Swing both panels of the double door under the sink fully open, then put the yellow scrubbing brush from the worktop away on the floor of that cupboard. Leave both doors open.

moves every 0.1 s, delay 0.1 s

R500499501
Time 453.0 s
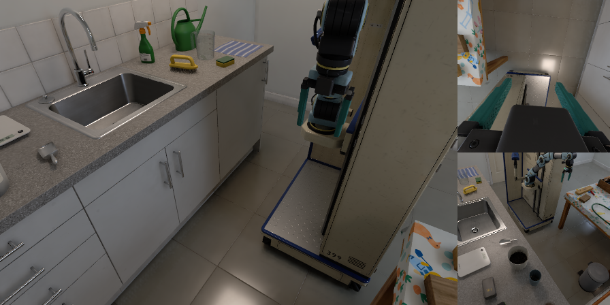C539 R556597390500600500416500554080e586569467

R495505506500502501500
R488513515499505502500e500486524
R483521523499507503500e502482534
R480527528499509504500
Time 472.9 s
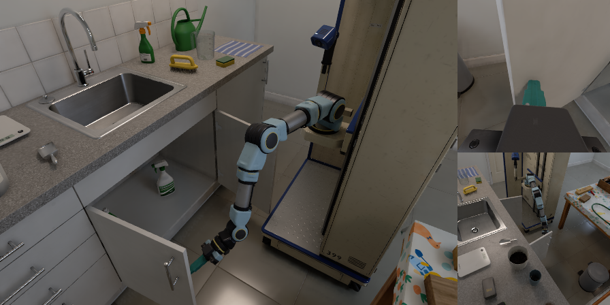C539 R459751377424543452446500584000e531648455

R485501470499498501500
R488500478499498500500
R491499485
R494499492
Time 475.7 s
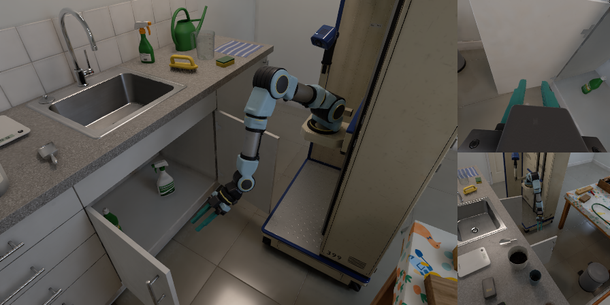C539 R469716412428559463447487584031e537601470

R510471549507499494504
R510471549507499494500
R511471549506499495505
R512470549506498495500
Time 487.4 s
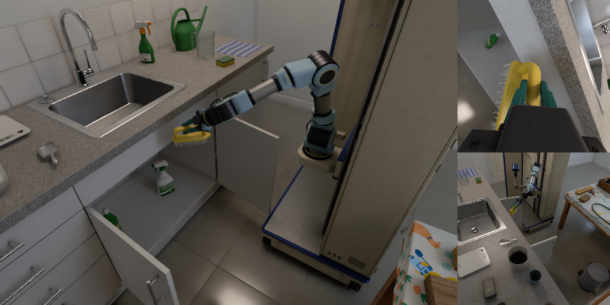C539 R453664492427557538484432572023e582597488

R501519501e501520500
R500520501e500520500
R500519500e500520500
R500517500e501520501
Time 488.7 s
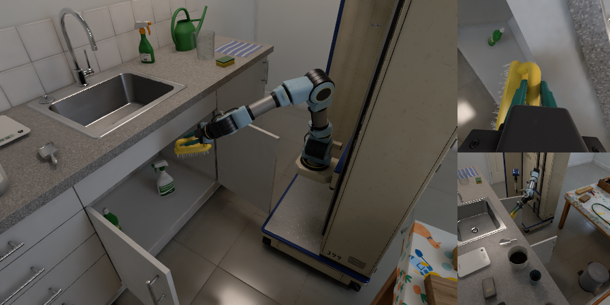C539 R453679492427557538484432572023e582614488

R493540504500502500500
R492547504500503500500
R491551506500503500500
R490552507500502500500
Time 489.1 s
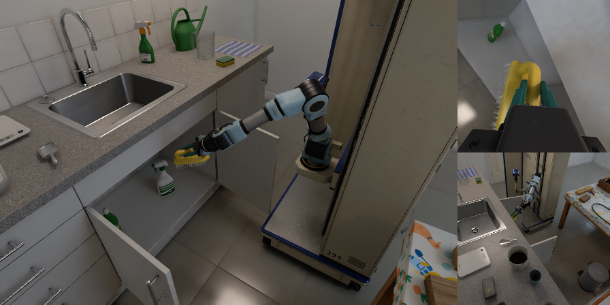C539 R449698494429557541487432572023e576620479

R490551507500502500500
R490551507500502500500
R491551508500502500500
R491553508500502500500
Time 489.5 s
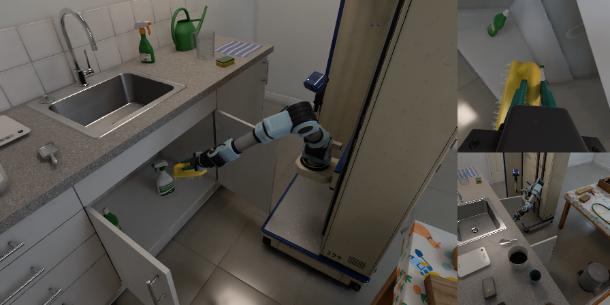C539 R445721497430557543489432573022e566633465

R491553507500502500500
R490553507500502500500
R488551507
R486550508
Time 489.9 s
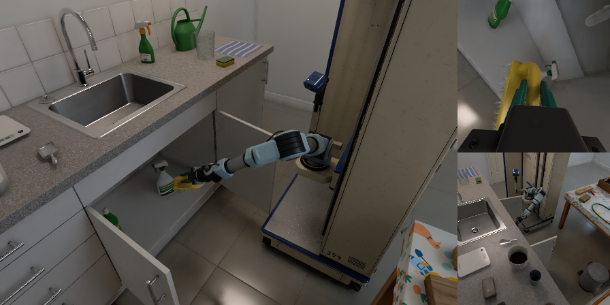C539 R440745500431557545491432573022e556654451

R484549510500498500500
R482548511500496500500
R480545512500495500500
R479543513499495500500
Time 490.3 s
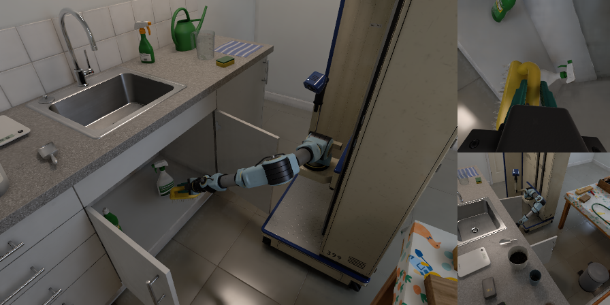C539 R432767505430557543489432573022e547679445

R477541514500493500500
R474539515500492500500e484562508
R472535517500490500500e484562515
R470532520500489501500
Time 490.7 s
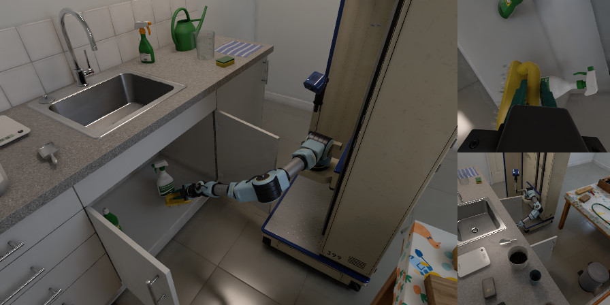C539 R422786511427558535481433571022e539705447

R468530520500488501500
R467530519500487500500
R468529518500487500500
R470526517500488501500
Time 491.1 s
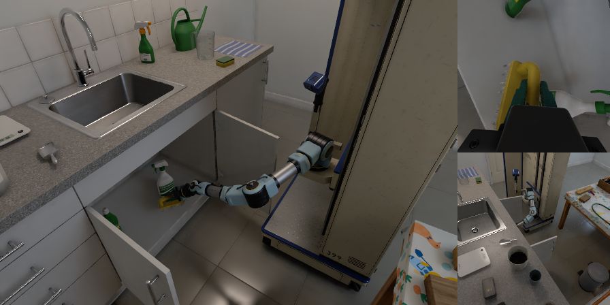C539 R408800519422558522468433567022e530727460

R476521514500490501500
R482517511500492501500e492523533
R488515508500495501500e496518525
R493514505500497501500e497513519
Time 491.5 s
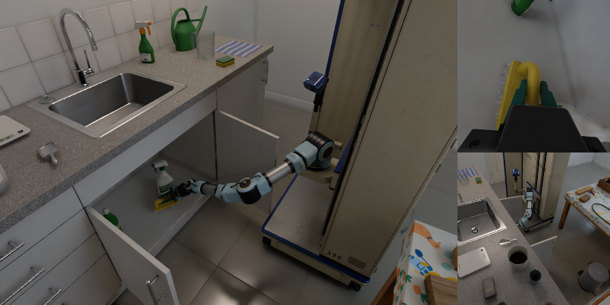C539 R398811525419558511460433562022e524740476

R497513502e498511512
R499512501500499500500e500510509
R500507501
hold
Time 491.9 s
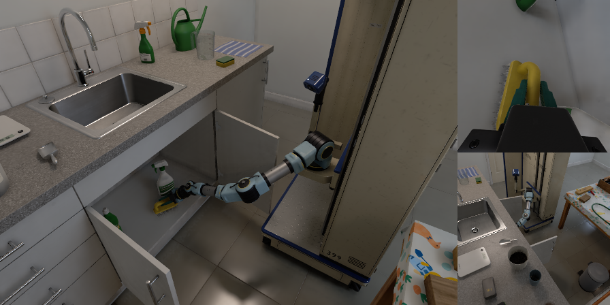C539 R397817526419558509459433561022e523745483

hold
hold
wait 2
R500499500500500500517
hold
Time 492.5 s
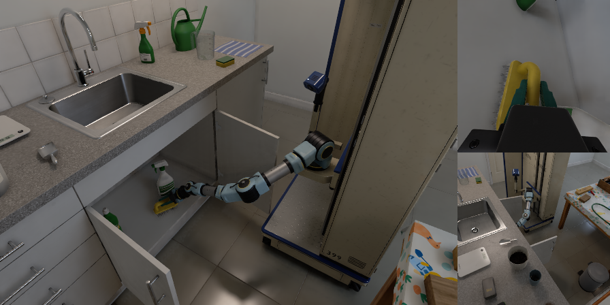C539 R397817526419558509459432561023e523746483

hold
hold
R504495499
R512488498
